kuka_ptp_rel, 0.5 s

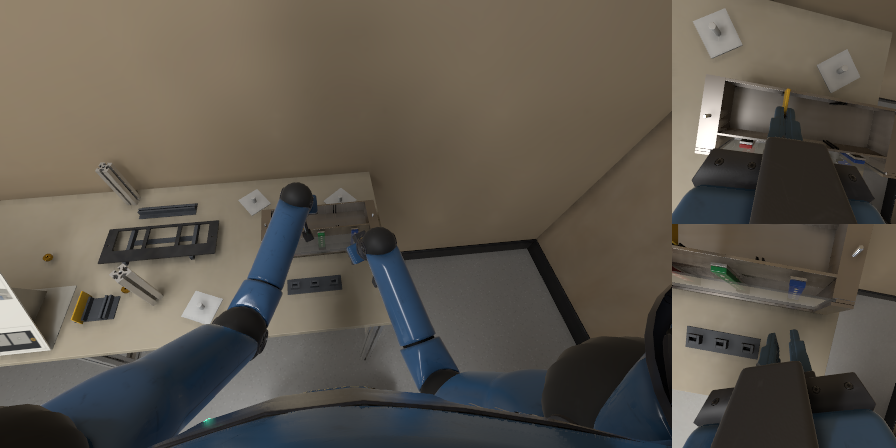R joints -12 0 99 0 -75 -9, 522 -117 112, 41 9 -91, 35 -94 6, 18. L joints -21 25 71 -11 -70 23, 662 40 149, 48 1 -88, 1 -100 -1, 3. Torso joints 845. Base. Camera 100 -7 908, 55 -6 -83, -10 -99 0

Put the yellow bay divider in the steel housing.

R: PTP_REL {A1 -0.02, A2 -0.04, A3 0.06, A4 -0.02, A5 -0.01, A6 0.02}
L: PTP_REL {A1 0.16, A2 0.31, A3 -0.56, A4 0.58, A5 -0.53, A6 -0.21}
L: GRIP(0.3)
